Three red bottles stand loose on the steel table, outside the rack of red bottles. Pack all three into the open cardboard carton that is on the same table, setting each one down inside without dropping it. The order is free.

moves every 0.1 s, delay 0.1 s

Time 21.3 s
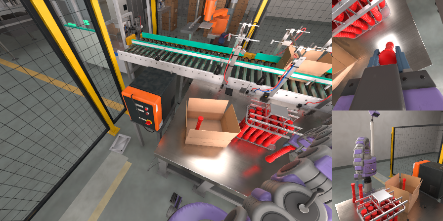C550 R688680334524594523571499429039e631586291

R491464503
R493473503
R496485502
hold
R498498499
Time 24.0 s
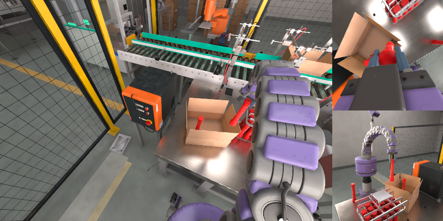C550 R613635381527594520562499421039e571556318

R457524526501502500500e478528521
R462531524
R469539520501501501500
R476546514
R484550510501501501500
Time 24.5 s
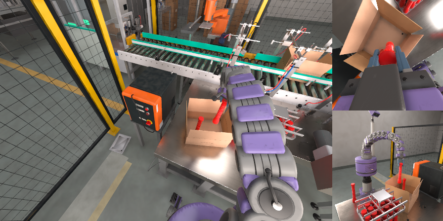C550 R593653394527594518559499419039e562573329

R490552504
R496553499
R502550499
R505548498
R505545498
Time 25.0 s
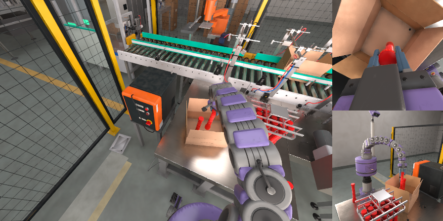C550 R589682396527595518558499419039e563592335

R504538497
R503532496
R503526497
R502519497
R501514497
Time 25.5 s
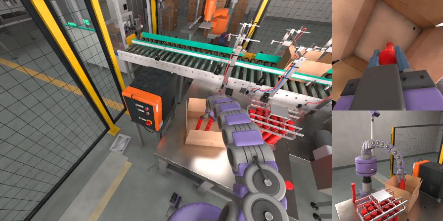C550 R590701396527595519558500419039e565604337

R500507498
hold
hold
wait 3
R502498498
hold
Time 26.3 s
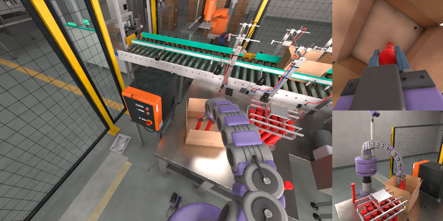C550 R590704395527594519558500419039e566605337

R502498498
hold
hold
R500498499500500500520
hold
